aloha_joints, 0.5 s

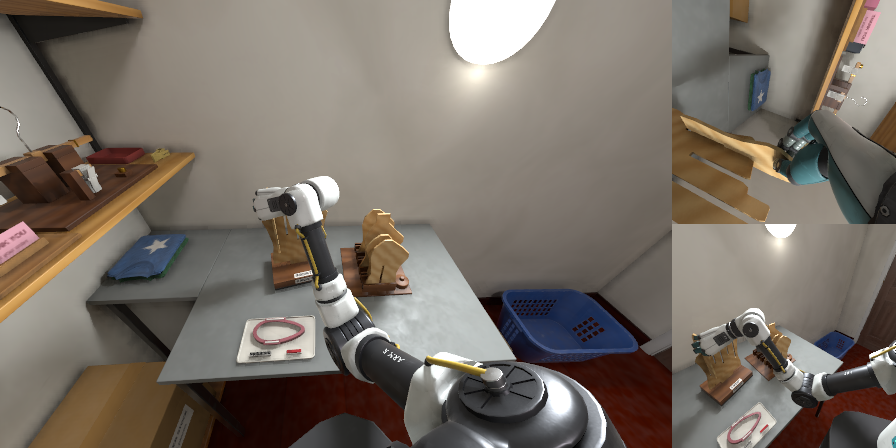R joints 39 3 109 29 -85 -90, 636 -191 333, 85 -20 -48, 19 98 -8, 1, tips 15 39 125, 21 55 126, 4 55 126, -12 53 121, -27 50 109. Torso joints 361. Base. Head -33 36. Camera 80 -51 696, 66 -44 -61, -54 -84 1
[0.679, 0.060, 1.910, 0.502, -1.486, -1.562, 0.01, 0.015, 0.039, 0.125, 0.021, 0.055, 0.126, 0.004, 0.055, 0.126, -0.012, 0.053, 0.121, -0.027, 0.050, 0.109, 0.361, 0.000, 0.000, 0.000, -0.575, 0.629]

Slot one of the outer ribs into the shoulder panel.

[0.675, 0.057, 1.896, 0.490, -1.463, -1.573, 0.00, 0.014, 0.056, 0.118, 0.020, 0.044, 0.122, 0.004, 0.052, 0.124, -0.012, 0.050, 0.120, -0.027, 0.050, 0.109, 0.361, 0.000, 0.000, 0.000, -0.575, 0.629]
